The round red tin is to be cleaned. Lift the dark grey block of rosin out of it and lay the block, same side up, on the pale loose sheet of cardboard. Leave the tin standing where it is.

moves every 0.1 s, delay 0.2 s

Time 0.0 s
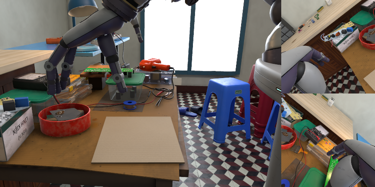C517 R483521505499600500400499509106t516488636i528615637m505616638r482616634 L474532367500600499600500490106t517512636i528385637m505384638r482384634

hold
Lm500501500
Lm500519500r501510502
Lm500542495r504541499
Lm500565476r506569479
Li500501500m500560461r505570459
Lm500538466r503544463
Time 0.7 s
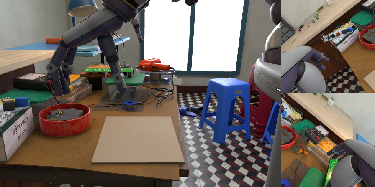C517 R483521505499600500400499509106t516488636i528615637m505616638r482616634 L474532367500600499600500490097t517512636i528385637m505413637r485409636

hold
Lr500505490
Lr500503491
L497500506
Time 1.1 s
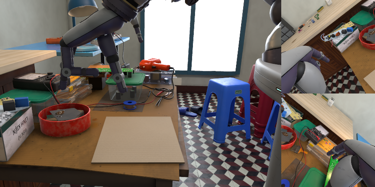C517 R483521505499600500400499509106t516488636i528615637m506616638r482616634 L474532367500600499600500490071t517512636i528386637m505463600r489467597

L492501514
L487502524500499500500
L484502531501498500500
L481503537
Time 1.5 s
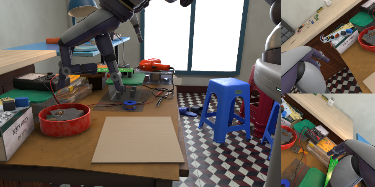C517 R483521505499600501400499509106t516488636i528615637m506616638r482616634 L472532371500600500600500491071t517512636i528386637m506463599r489469589

L478504542501499501500
L476505546501498501500
L476506545501498501500
L476508545501498501500
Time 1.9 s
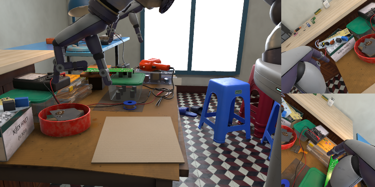C517 R483521505499600501400499509106t516488636i528615637m505616638r482616634 L463534388499600501600501493071t517512636i528386637m506463599r489469589

L476510543501498501500
L476512544501499501500
L476514544501498502500
L476517544501498502500
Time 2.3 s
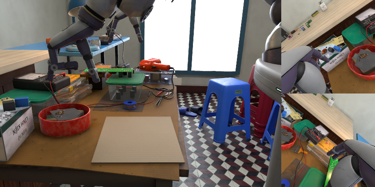C517 R483521505499600501400499509106t516488636i528615637m505616638r482616634 L452538408499600503600501496071t517512636i528386637m505463599r489469589

L477520540501498501500
L478524538501498501500
L479529536501498502500
L483532531
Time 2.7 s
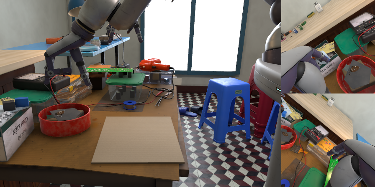C517 R483521505499600501400499509106t516488636i528615637m506616638r482616634 L443546427498600505600502499071t517512636i528386637m506463599r489469589

L487532522
L490528514
L494523509501500501500
L496514504
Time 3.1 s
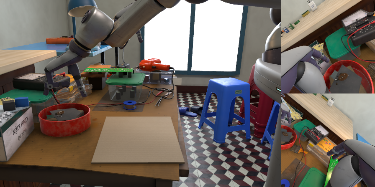C517 R483521505499600501400499509106t516488636i528615637m506616638r482616634 L436559438497600506600503500071t517512636i528386637m505463599r489469589

hold
L499501500
hold
hold
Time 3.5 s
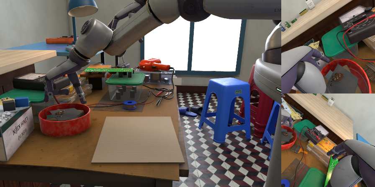C517 R483521505499600501400499509106t516488636i528615637m505616638r482616634 L435564440497600507600503500071t517512636i528386637m505463599r489469589

L498506499
L496515497501500501500
L497521497
L499521498
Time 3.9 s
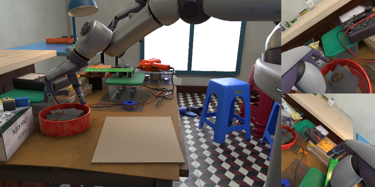C517 R483521505499600500400499509106t516488636i528615637m506616638r482616634 L435565440497600507600503500071t517512636i528386637m505463599r489469589

L500520500500500501500
L500517500
L501514500
L501512500
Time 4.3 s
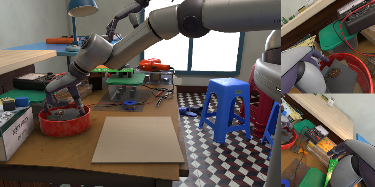C517 R483521505499600500400499509106t516488636i528615637m506616638r482616634 L434574439496600507600504500071t517512636i528386637m505463599r489469589

L500507500
L500503501
hold
hold
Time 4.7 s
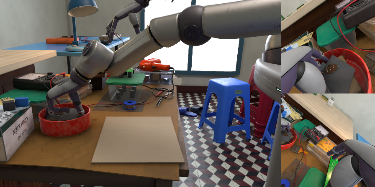C517 R483521505499600500400499509106t516488636i528615637m505616638r482616634 L434579439495600507600505500071t517512636i528386637m506463599r489469588

Li500501500
Lt500494501i499509501
Lt500489501i499515501
Lt500488501i499514501
Lt500490502i499508501m500501499r500500499
Lt501473504i498524502m500502495r500501495
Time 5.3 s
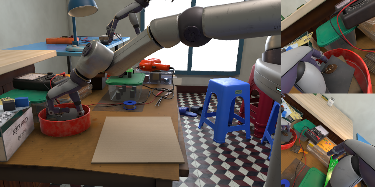C517 R483521505499600500400499509106t516488636i528615637m505616638r482616634 L434579439495600507600505500066t517510636i528391638m506463599r489469589

Lt502456501i497541498
L500496500t503451499i496546496m500502495r500501495
L499491500t504452498i496547495m500502495r500501495
L499483500i496548495m500502495r500501495
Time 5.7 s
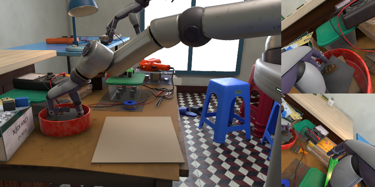C517 R483521505499600500400499509106t516488636i528615637m506616638r482616634 L434579439495600507600505500060t515506637i527395638m506465595r489470585

L500477500i496547495m500502495r500501495
L500470499t507453498m500502495r500501495
L500468500m500501495r500501495
L503470499m500501495r500501495
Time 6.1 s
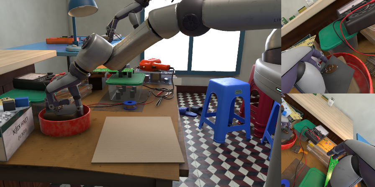C517 R483521505499600500400499509106t516488636i528615637m506616638r482616634 L434573439495600507600505500057t513504637i527395638m506467590r489471579

L509475498m500501495r500500495
L509483497
L505492499t507453498m500500496r500500497
hold
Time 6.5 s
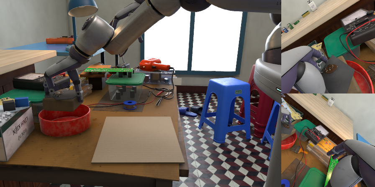C517 R483521505499600500400499509106t516488636i528615637m505616638r482616634 L435562439495600507600505500056t514504637i527395638m506468584r489472574

hold
L502500499i496548495m500499498
L510498496
L521495493
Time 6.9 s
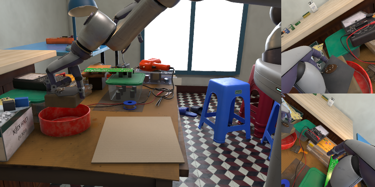C517 R483521505499600500400499509106t516488636i528615637m506616638r482616634 L437558439495600507600505500056t515504637i527395638m505469580r489472570

L532494490500499500500
L540496488
L547497486
L551500485
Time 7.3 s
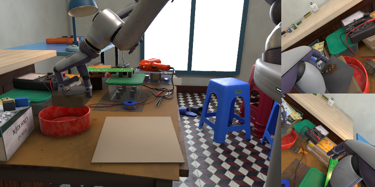C517 R483521505499600500400499509106t516488636i528615637m506616638r482616634 L446557436494600507600506501057t515504637i527395638m505468578r489472570

L551504484
L552508484
L550513485
L547519486
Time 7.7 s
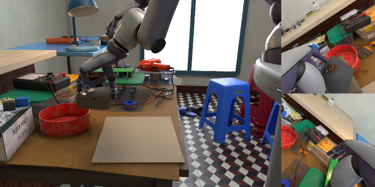C517 R483521505499600500400499509106t516488636i528615637m505616638r482616634 L467557430494600508600506501057t515505637i527395638m506468578r489472570

L539525489
L530530491499500499500
L517529494
L508525497
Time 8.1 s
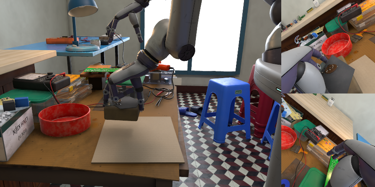C517 R483521505499600500400499509106t516488636i528615637m506616638r482616634 L485563425494600508600506501057t515505637i527395638m505468578r489472570

L503520499
L501515500
L500509500
L499505499t507453498
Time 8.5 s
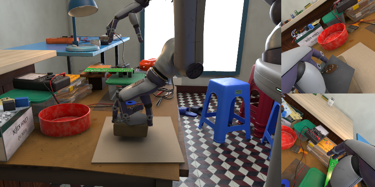C517 R483521505499600500400499509106t516488636i528615637m506616638r482616634 L492576423495600507600505501057t515505637i527395638m506468578r489472570

L499502500
L500501500
hold
hold
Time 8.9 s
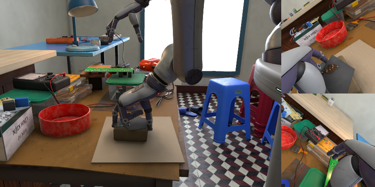C517 R483521505499600500400499509106t516488636i528615637m506616638r482616634 L492579423495600507600505501057t516505637i527395638m505468578r489472570

Lt501486503i498518502
Lt496516495i500498500
Lt496515495i500500501
Lt496516493
Lt498508496i500499500
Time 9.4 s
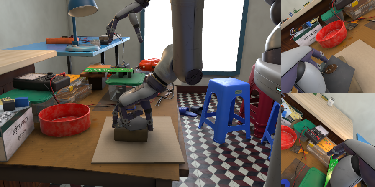C517 R483521505499600500400499509106t516488636i528615637m505616638r482616634 L492579423495600507600505501061t516509637i527395639m505468578r489472570

Lt501498501i501495499
Lt502492504i501493499
Li501493499
Lt501498501i501493498
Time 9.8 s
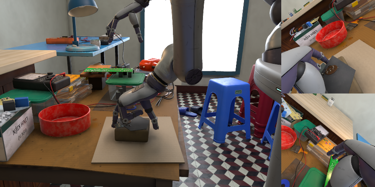C517 R483521505499600500400499509106t516488636i528615637m505616638r482616634 L492579423495600507600505501076t513522631i528393639m506468578r489472570

Lt500501500i501493498
hold
hold
L500492500
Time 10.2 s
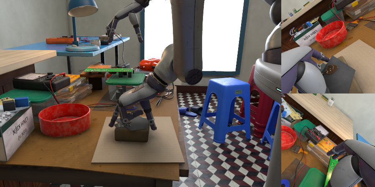C517 R483521505499600500400499509106t516488636i528615637m505616638r482616634 L492579423495600507600505501075t514517634i529383637m506468578r489472570

L499482500
L498472500
L499466501
L503461501
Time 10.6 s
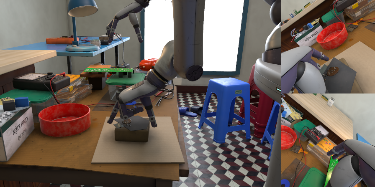C517 R483521505499600500400499509106t516488636i528615637m506616638r482616634 L492575423495600507600505501077t514517634i529380636m505468578r489472570

L507460500
L511464500
L512472500
L507485500
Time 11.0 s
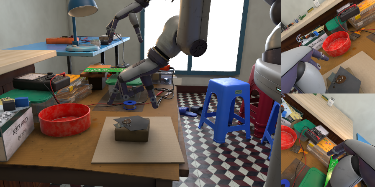C517 R483521505499600500400499509106t516488636i528615637m506616638r482616634 L493561423495600508600505501077t514517634i529380635m506468578r489472570

hold
L500500500
L500500500
hold
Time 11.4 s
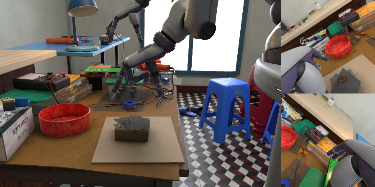C517 R483521505499600500400499509106t516488636i528615637m505616638r482616634 L497551423495600507600505501077t514517634i529380635m505468578r489472570

hold
hold
hold
hold
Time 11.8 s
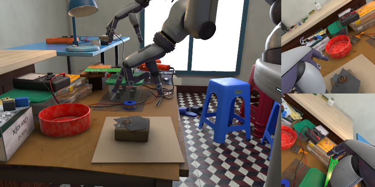C517 R483521505499600500400499509106t516488636i528615637m505616638r482616634 L497551423495600507600505501077t514517634i529380635m506468578r489472570

hold
hold
hold
hold
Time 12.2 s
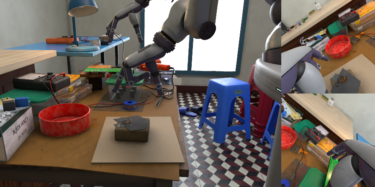C517 R483521505499600500400499509106t516488636i528615637m506616638r482616634 L497551423495600507600505501077t514517634i529380635m505468578r489472570

done
